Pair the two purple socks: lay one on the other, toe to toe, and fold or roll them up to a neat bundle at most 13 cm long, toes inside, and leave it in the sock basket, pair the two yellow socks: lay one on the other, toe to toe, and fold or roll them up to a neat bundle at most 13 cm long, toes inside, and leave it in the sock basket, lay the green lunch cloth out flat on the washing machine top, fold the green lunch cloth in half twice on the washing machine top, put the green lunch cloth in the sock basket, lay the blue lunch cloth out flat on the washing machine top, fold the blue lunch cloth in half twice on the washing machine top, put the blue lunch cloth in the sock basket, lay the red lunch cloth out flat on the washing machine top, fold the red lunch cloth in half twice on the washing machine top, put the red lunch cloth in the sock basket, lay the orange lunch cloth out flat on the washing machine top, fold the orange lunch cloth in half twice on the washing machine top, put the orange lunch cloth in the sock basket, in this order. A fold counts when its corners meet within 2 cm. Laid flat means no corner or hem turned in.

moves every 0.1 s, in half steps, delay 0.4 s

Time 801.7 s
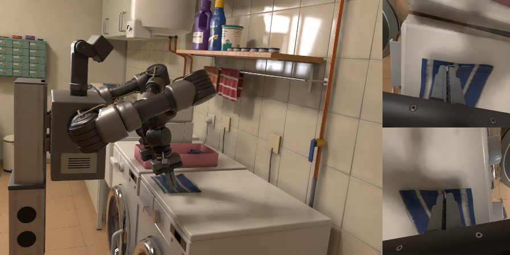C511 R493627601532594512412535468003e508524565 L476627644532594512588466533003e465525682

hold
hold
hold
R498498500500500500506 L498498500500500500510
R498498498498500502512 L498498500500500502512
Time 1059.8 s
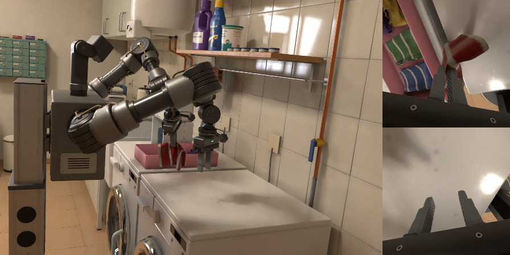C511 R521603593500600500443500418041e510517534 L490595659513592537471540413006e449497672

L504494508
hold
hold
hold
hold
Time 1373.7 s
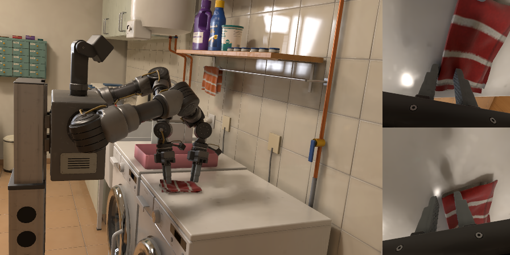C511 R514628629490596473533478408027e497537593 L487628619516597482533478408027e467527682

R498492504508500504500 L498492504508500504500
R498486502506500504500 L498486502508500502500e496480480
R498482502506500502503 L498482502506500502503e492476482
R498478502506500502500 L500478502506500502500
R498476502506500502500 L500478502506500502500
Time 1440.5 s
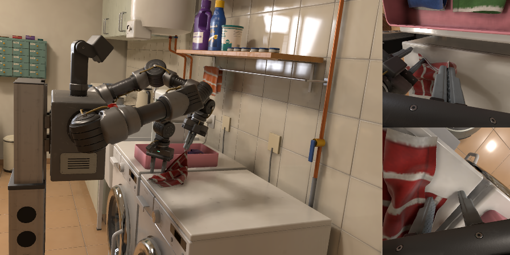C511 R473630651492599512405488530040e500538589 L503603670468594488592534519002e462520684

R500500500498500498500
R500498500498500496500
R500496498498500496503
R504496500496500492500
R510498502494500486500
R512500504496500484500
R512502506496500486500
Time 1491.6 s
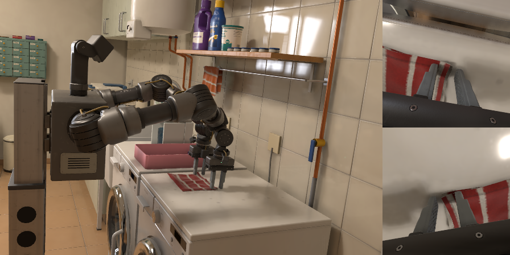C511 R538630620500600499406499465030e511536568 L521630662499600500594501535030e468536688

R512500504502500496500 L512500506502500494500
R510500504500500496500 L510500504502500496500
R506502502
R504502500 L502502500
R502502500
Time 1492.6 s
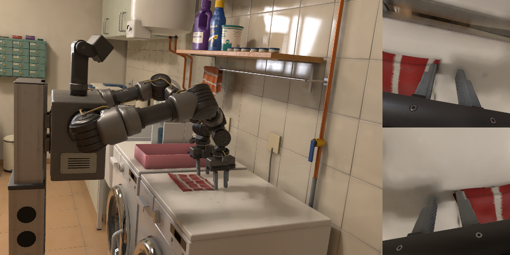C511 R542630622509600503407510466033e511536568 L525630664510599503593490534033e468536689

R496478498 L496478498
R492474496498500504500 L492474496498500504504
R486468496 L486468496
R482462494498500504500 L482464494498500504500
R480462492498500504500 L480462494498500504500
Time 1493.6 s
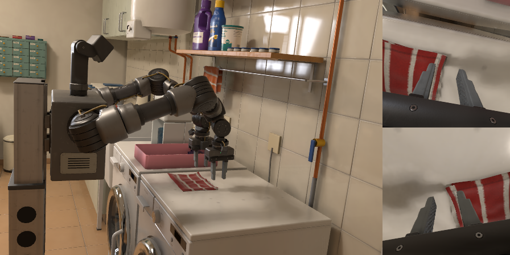C511 R538618620505600501406505466036e509528565 L521618663505600502594495535040e465529689

hold
hold
R500500500
hold
hold
hold
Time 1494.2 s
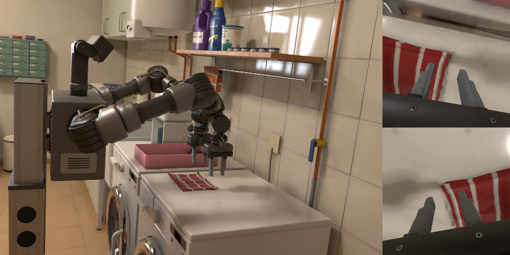C511 R537616620503600501406503466040e509527564 L520616662504600501594496534040e464527689

hold
hold
L502498500
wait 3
R500500500500498500500 L496500498500502500500
R500500500500494500500 L492500494500506500500
R500500498500488502500 L488498490500510500500
R500498496500484502503 L484498488500514500503e494486500
R500498494498478504500 L478498484500518500500
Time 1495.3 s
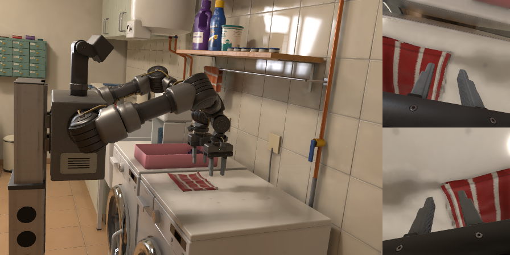C511 R537616620503600501406503465040e509527565 L520616662504600501594496534040e464527689

R500500494498474504500 L474498480502522500500
R500500494498470504500 L472498478502526500500
R500500494500466506500 L470498476502528500500
R500500494500464506500 L468498472500532500500
R500500492500462506500 L468498472502534500500
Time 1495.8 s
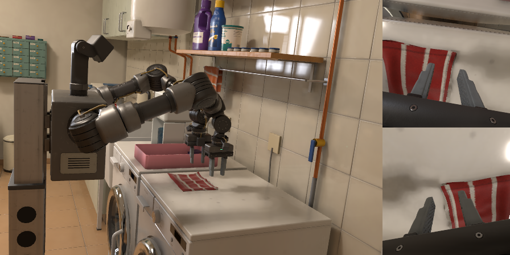C511 R537616619500600501412501453043e509526565 L516616659504600501597496523043e463524689

R500500492500462506500 L468498472502534500500
R500500492498462506503e500506506 L468498472502534498503
R500500494498462506500e500508508 L472498472502534498500
R500500496500462506500 L474498472502532500500
R500500496500464506500 L478500472502532500500
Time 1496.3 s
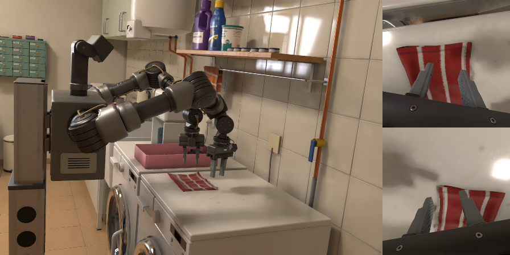C511 R537616617496600500430497428043e508525565 L508615653504600502600496496043e461521689

R498500498500466506500e498508510 L482500474502532500500
R498500498500468504500 L488500474502532498500
R496502500500466504500 L490500474502532498500e500488478
R496504500502464504500e502508508 L494502472504532498500
R494504500502462506500 L494504472504534498500
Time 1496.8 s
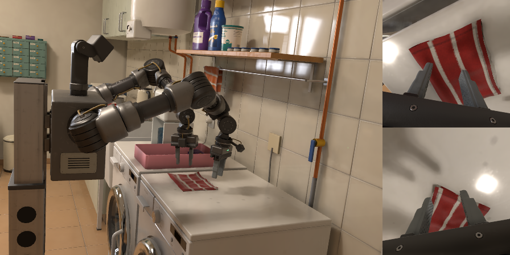C511 R537616616491600497458493410046e508527568 L502615645506600502595495468046e461519687

R494506500502462506500 L496504468504536496500
R494508500502462506500e498506510 L498506466504538496500
R492506504504462506500e502512508 L498506466506536496500
R492508502504464506500e502512508 L500506468506534496500
R492508500504466506500e500508508 L502508466506532496500
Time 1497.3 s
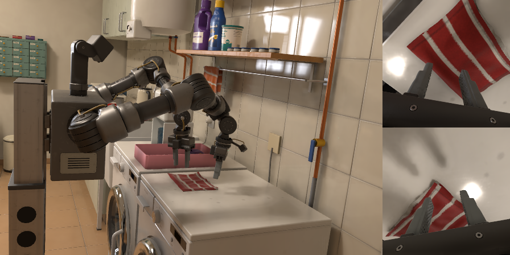C511 R536617616488599495485493401046e508528569 L500615639508600503583495444046e461517682

R492510500504468506500 L502508466504530498500
R492508502504472506500 L504508468504524498500
R492508502502478504500 L508508470504520498500
R494508502502484504500e504512502 L510510472504516498500
R494510502504488502500e510516496 L512510470504512500500
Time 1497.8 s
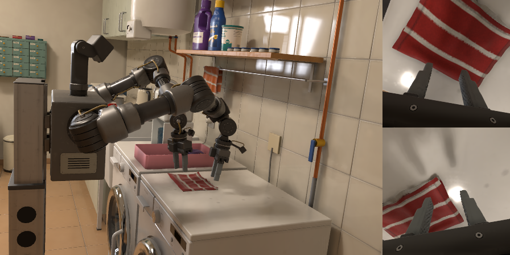C511 R534619616484599493520496402046e508530572 L500617630513599505560496420046e463516672

R494510502 L512512468504510500500
R496510502502498502500 L514514466504510500500
R494510504502500502500 L512516464504510500500
R494512504 L512516466504510500500
R494512504502502500500 L512516468504508500500
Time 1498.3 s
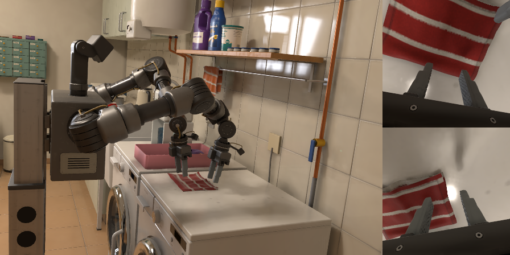C511 R532621617482598493536500407046e509532572 L502620622515599506547498411046e466518663

R494514502504500500500 L512516470502506500500
R496512502 L510514472502506500500e510524474
R496510502502500502500 L508512476502506500500e510526480
R496506502 L506508484e508518486
R498504502 L504506490502502500500
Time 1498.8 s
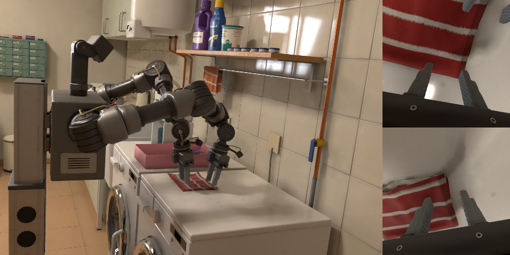C511 R531624618482598495536502407046e510534570 L505624614515599508539502408046e468522653

hold
hold
hold
hold
R500504500 L500504500
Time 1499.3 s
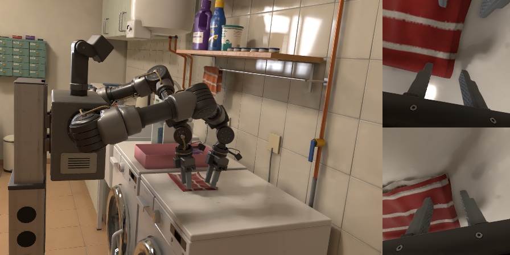C511 R530626618481598496536503407046e510535570 L507626609515598509536503407046e470526649

R498510500 L500508500
R500514500 L500512498
R500514500 L500514500e508520508
R500512500 L500514500e510524510
R498510500 L500512500e508522510
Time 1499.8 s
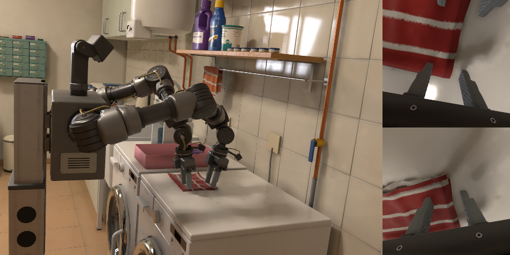C511 R530627618481598496536503407046e511536570 L507627609515598510536504407046e470527649

R500508500 L500508500
R500506500 L498506500
R500504500
hold
hold
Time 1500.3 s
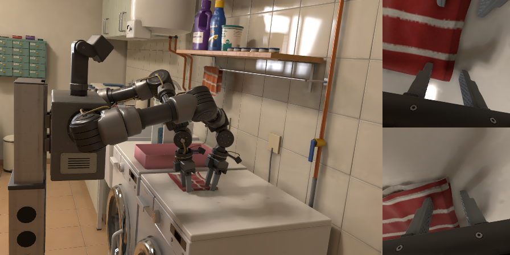C511 R530630618481598496536503407046e511538570 L507630609515598510536504407046e472531650

R498502502500500500495 L500502502500500500496
R498502504500500500491 L498500504500500500491
R498502506 L498500506
R498502506500500500495 L498502506500500500495
R498504504502500500500 L498502506
R498504504502500500493 L498500504502500502494
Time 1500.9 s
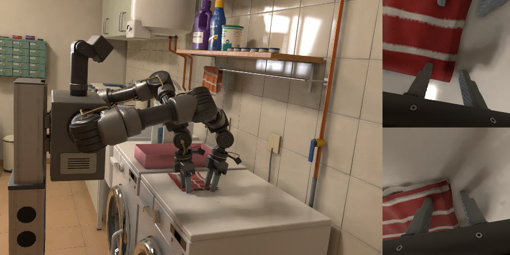C511 R530630618481598497536504407044e511539570 L507631609515598510536504407044e472531650

R498502504 L500502504
R498502506500500502496 L500502504502500500496
R498502506502500502500 L498500506502500500500
R498504506502500500496 L498502506502500502494
R498504504502500500500 L498502506502500502500
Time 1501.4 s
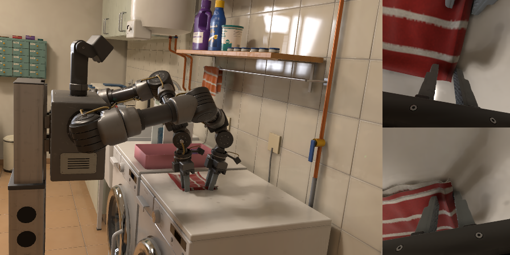C511 R530630620481598498536505407025e511539570 L506630611514598511536505407026e472531651

R498502504502500502500 L498502506504500502500
R498502504502500502500
hold
hold
R500502502502500500495 L500500504502500500496
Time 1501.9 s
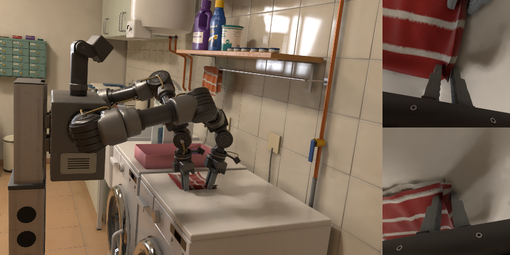C511 R529630621480598499536507407017e511539570 L506631612514598512536507407017e472531650

R498502504504500502491 L498500506504500500492
R498502506506500502500 L498502506506500502500
R498502506506500502500 L498502506506500502500
R498504506504500502497 L498502506504500502497
R498504506 L498502506
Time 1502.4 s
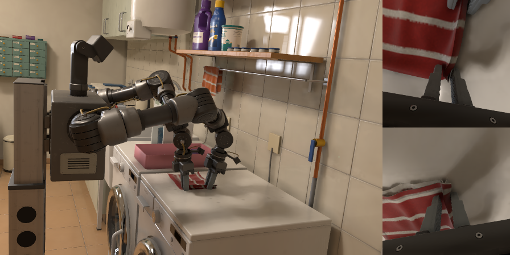C511 R529630621479598501535508407017e512540569 L505630613513598514536509407017e471531649

R498504506 L498502506
R498504506 L498502506
R498504504
R498504502500498500490
hold
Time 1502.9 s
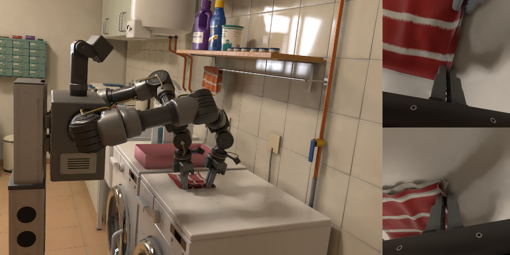C511 R528630623478597504535512407006e513540568 L505630614512598517536512407004e471531648

R500504502500500500500
hold
hold
hold
R500500500498500500500 L500498500498500500500
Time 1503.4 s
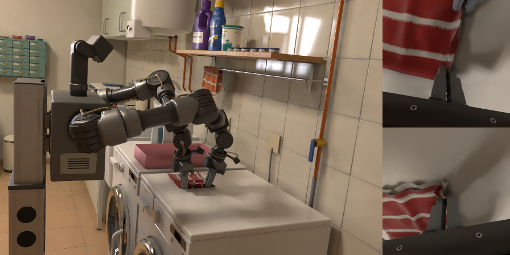C511 R528630623478597504536512407004e512540568 L505630614512598517536512407004e471531649

R498496500496500500500 L498494502496500500500
R498488502494500498500 L498486502494500498500
R498478504494500496500 L498478502494500498500
R498472504492500496500 L498472502492500496500
R498470502492500498500 L498470502492500498500
R498468506494500498500 L498468506494500498500
R496466510494500498500 L496466510496502498500
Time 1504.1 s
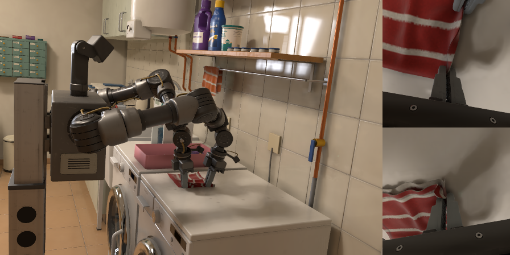C511 R528628624479598501536509407004e511538571 L505628615513598514536509407004e471529652

R492462514496502498500 L492462514496502498500
R490456516496502498500 L488458518494502500500
R490454518496504498500 L488454522494504500500
R488454520496504498500 L488454524496504500500
R488454520496504498500 L486454524498506500500
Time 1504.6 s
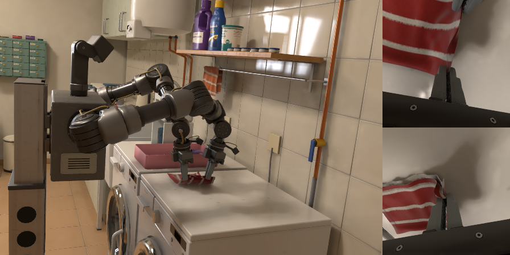C511 R527620625481598496535503406004e506533576 L504620617515598509535503406004e468523659

R488454518498506500500 L486454522500506500500e474462528
R488456516498508500500 L484454524500506500500e472460526
R488456514500508500500 L484456524500508500500
R486456514500510500500 L482456524500512500500
R484456514500514500500e480470504 L480456524500514500500
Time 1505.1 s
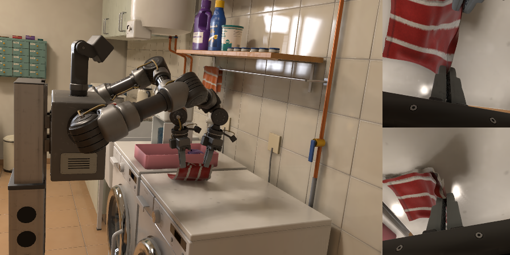C511 R524609630482598494532500405004e501528581 L501609622516599505532500405004e464516667

R482458512500518500500e482468500 L478458524500516500500
R482460508500518500500e486472494 L478458524500518500500
R482464504500520500500e492478490 L478464520500520502500
R484466500500522500500e496476484 L480468518500520502500
R482470496500524500500e500474474 L482472518500524500500
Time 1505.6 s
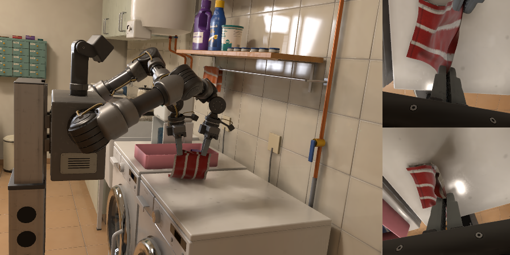C511 R521597634482598496521500402004e495520584 L496597629517598504521500402004e455506677

R482474492500526500500e506478468 L482474516500528500500
R478476486500530500500e512480458 L480476516500532500500
R478476482500534500500e514478448 L480476514500534500500
R476478478500538500500e516478442 L480478514500536500500
R474480476500540502500e514478440 L480478512500538500500
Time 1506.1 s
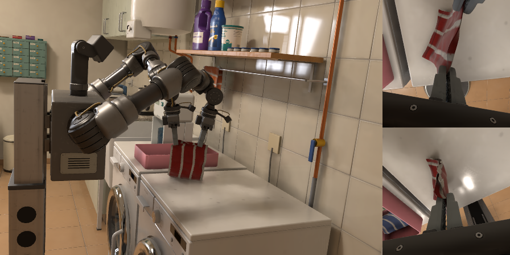C511 R516589634481598500502500400004e495514578 L491589634517598500501500400004e448501684

R472482474500542502500 L480482510500540502500
R472484474500540500500 L480486506500540502500
R472488476500540500500 L484490504500540500500
R472494476500538500500 L486494502500538500500
R470498476498538502500 L486496498500538500500
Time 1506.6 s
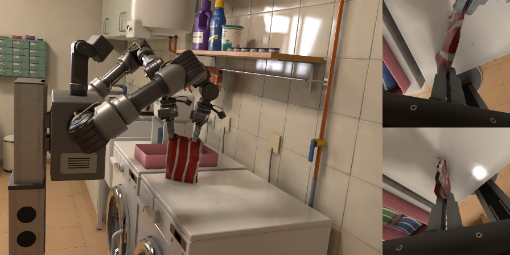C511 R510584629482598506469500405004e499509564 L486583637517598495469500405004e442498692

R468500476498538502500 L486498496500538502500
R464500474498540502500e504494458 L486500496498538502500
R460498472498540502500e500488456 L486500496498540502500
R456498472498540504500e502492460 L484500494498540502500
R456500474498540504500 L484500494498540502500
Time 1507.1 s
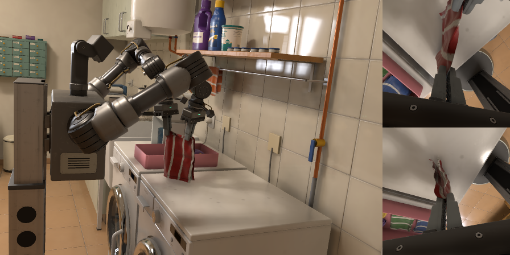C511 R502582623485598511439500421004e503510552 L482582637514599490439500421004e439498696

R460500474498538504500 L486502494498538504500
R464500476498536504500 L488500496498536504500
R466500478498532504500 L488500496498532504500e496498502
R470500482498526504500 L488500498498526502500
R478500486498518502500 L492498498498518502500
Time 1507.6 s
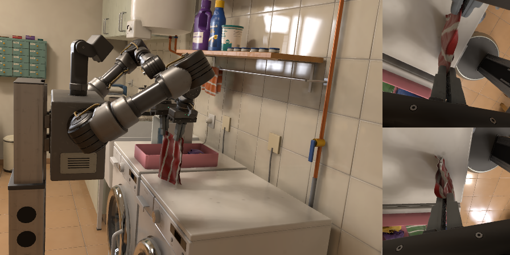C511 R492582616488598515416498446004e504509542 L478582636507599484416497446004e438499699

R486500492498512502500 L496498498498512502500
hold
L500502500500502500500
R500500498500502500500
L498500500
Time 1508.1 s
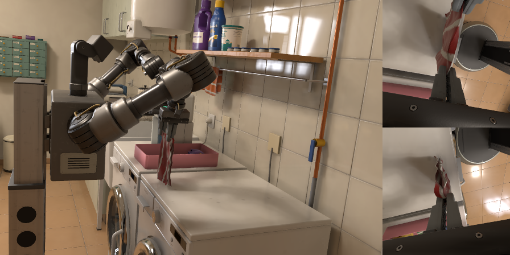C511 R485582612489598516407495464004e505510539 L476582635501598482407495464004e438499699

hold
hold
hold
hold
hold
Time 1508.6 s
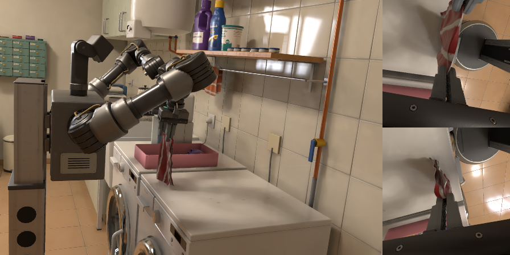C511 R485582612489598516406495466004e505510538 L476582635501598482406494466004e438499699

hold
hold
hold
hold
hold
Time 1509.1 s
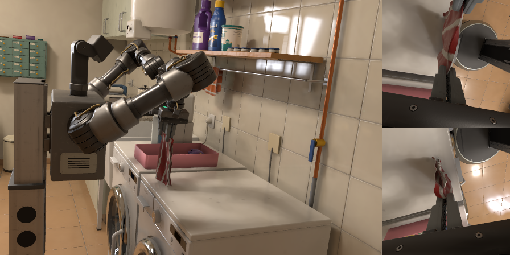C511 R485582612489598516406495466004e505510538 L476582635501598482406495466004e438499699

hold
hold
hold
hold
R492500496 L492500498
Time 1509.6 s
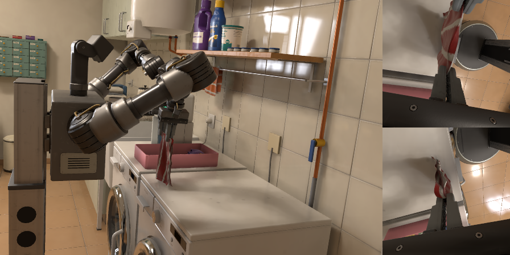C511 R485582612489598516406495466004e505510538 L476582635501598482406494466004e438499699

R482500494498500502500 L482500494500500502500
R468502488498500506500 L468502490498500506500
R458504484498500508500 L458504486498500508500
R454506482496500508500 L452506484498500508500
R454506482496500508500 L454506482498500508500
R462508486496500508500e502502498 L460508486498500508500
R472510488498500506500 L470510490498500506500
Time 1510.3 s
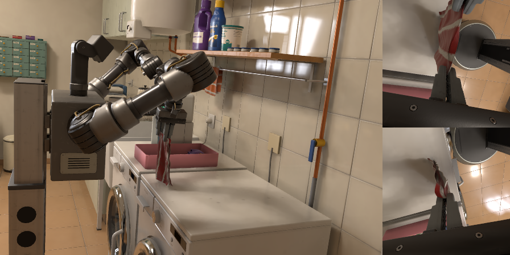C511 R480582610486598516406492466004e506510538 L472582634499598481406492466004e438500700

R484516494498500504500 L484516494498500504500
R492522496 L494522498
R498528498498500504500 L498528500
R500534500 L498534500500500502500e516514498
R500534500 L498534500e516514498
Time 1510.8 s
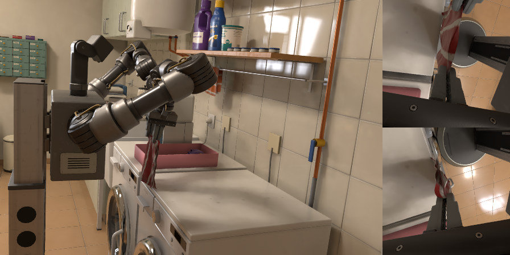C511 R471585607481597513407486466004e506512538 L462584630493598479407486466004e439501701

R500530498 L500530500500500502500e516514498
R508522502 L508522504e514514500
R518518506 L520518508e512512502
R536514512 L536514514e512514502
R548512518 L546512518e512514502
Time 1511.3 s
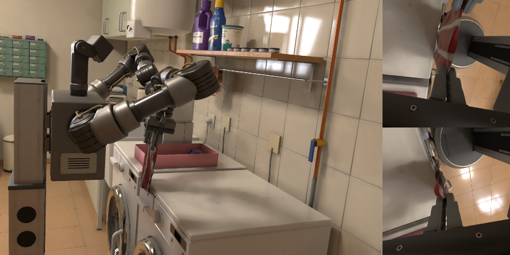C511 R471592606479597513407484466004e509517540 L462592630492597479407485466004e443505701

R554512520 L552512520e512514500
R554514520 L554512520e512512498
R552514518 L554514522e514512496
R552516518 L552516520
R554518518500500496500 L552520520500500498500
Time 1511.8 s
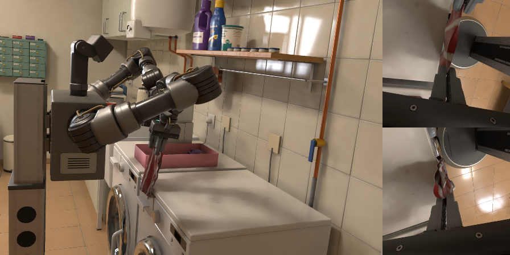C511 R478596609479597513407484466004e511520541 L469596633491597478407484466004e446509701

R554520520502500496500 L552522520502500496500
R550520518502500494500 L550520520502500494500
R546520516 L546520518502500494500
R542520514502502494500 L542518516502500494500
R540520514502502494500 L540520516502500494500
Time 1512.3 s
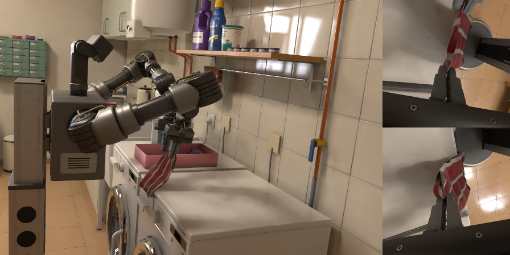C511 R492601614480597513407485466004e513524544 L483601638492597478407484466004e450513700

R538520514502500492500 L538520514504500492500
R538520514502500492500e500504512 L536520514504500492500
R534518512502500492500 L532518514504500492500
R528516510502500492500 L528516510502500492500
R520512508502500494500 L522512508502500494500
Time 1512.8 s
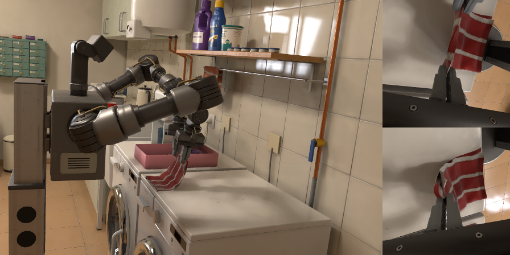C511 R503606618484598515407489466004e514527547 L494606642496598480407489466004e454516698

R514508504502500496500 L514508506502500496500
hold
R502500500
hold
hold
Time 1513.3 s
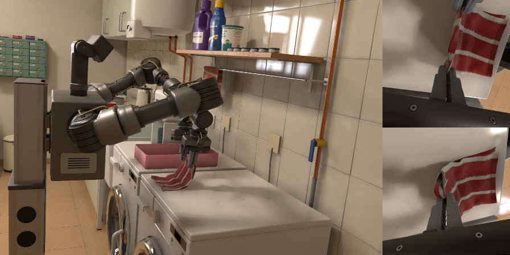C511 R510610621489598516406495465004e514528549 L502610644502598482406496466004e456519697

R500500500
R498500500500500498500 L498500500
R496502498 L496502498502500498500
R492502496502500496500 L492502496502500496500
R486504494502500494500 L486504496502500494500
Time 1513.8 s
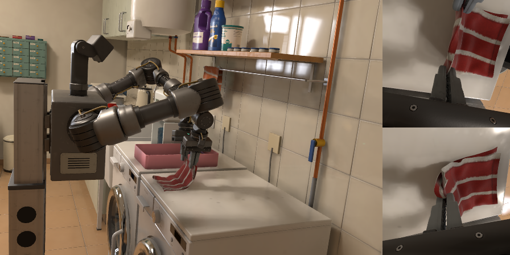C511 R511610621490598517406496465004e514529549 L502610645503598482406496466004e456519697

R482506494504500490500 L482506494502500492500
R480508492504502490500 L480508494504500490500
R480508492504502490500 L480508492504500490500e494490500
R480508490504500490500 L480508492504500490500
R480508490504500490500 L478508492504500490500
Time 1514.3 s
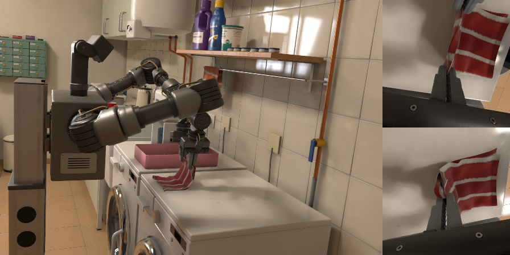C511 R508611620494598518406501465004e514529547 L500611644507598484406501465004e455518698

R478508492504500490500 L476508492504500490500
R476508492502500488500 L476508492504500488500
R474510490502500488500 L474510492506500488500
R474510490504500488500 L474510490506500488500
R476510490504500490500 L476508490504500490500
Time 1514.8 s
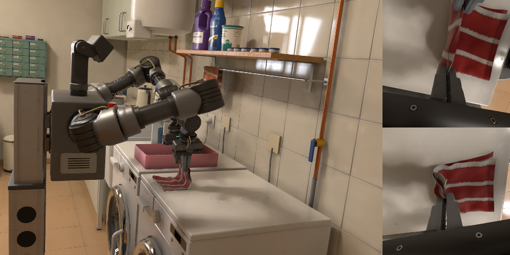C511 R503613618503597522406510466004e515529546 L494613642516598487407510465004e454517698

R482508492504500492500 L480506492502500492500
R486506494502500494500e494490510 L484506496502502494500
R490502496500500496500 L490504498502500496500
R496500498
R500500498500500498500
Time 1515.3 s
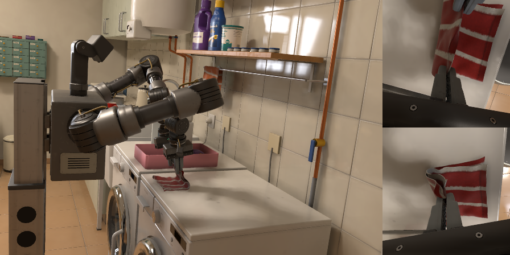C511 R497616616511596525408519467004e514528547 L489615640524596490408520466004e455516696

hold
R500500500
hold
R498502500500500498500 L496502500502500498500
R494506498502500496500 L492506498502500496500
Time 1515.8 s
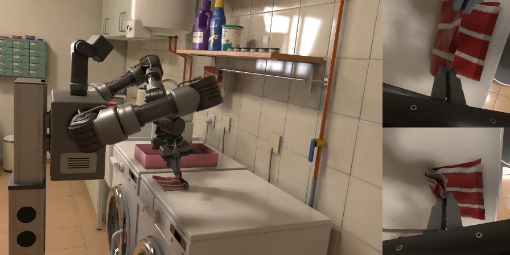C511 R496616616514596525408522467004e513527549 L487616639527596491409522466004e455515695

R490510496502500494500 L488510496502500494500
R486512494504500492500 L484514494504500492500
R486516494504500490500 L480516494504500490500
R484518494504500490500 L478516492504500490500
R484516494502500490500 L480516494504500490500
